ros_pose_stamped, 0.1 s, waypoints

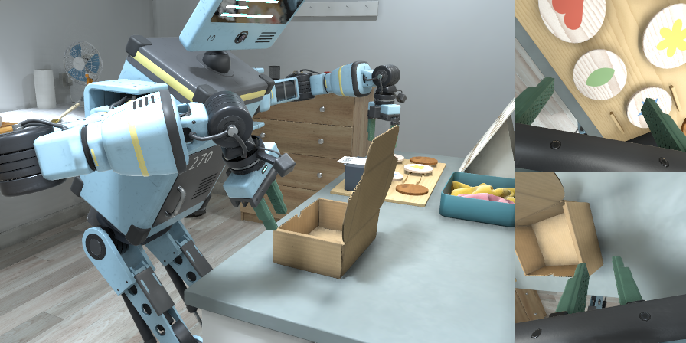R 439 -329 134, 19 45 -87, -5 -88 -47, 30. L 428 549 103, 0 0 -100, 75 -66 0, 108. Base. Camera 780 -1100 447, -42 87 -27, 90 44 1
right_pose: {position: {x: 0.4390, y: -0.3295, z: 0.1344}, orientation: {x: -0.966, y: 0.049, z: -0.088, w: 0.239}}
right_gripper: {position: 0.0302}
left_pose: {position: {x: 0.4276, y: 0.5487, z: 0.1029}, orientation: {x: 0.912, y: 0.410, z: 0.002, w: 0.000}}
left_gripper: {position: 0.1083}
base: {forward: 0.0000, left: 0.0000, turn_left: 0.000}

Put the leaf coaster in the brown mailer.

right_pose: {position: {x: 0.4394, y: -0.3301, z: 0.1349}, orientation: {x: -0.966, y: 0.049, z: -0.088, w: 0.236}}
left_pose: {position: {x: 0.4271, y: 0.5465, z: 0.0699}, orientation: {x: 0.914, y: 0.405, z: -0.001, w: 0.001}}
left_gripper: {position: 0.1043}
base: {forward: -0.0004, left: -0.0001, turn_left: 0.000}
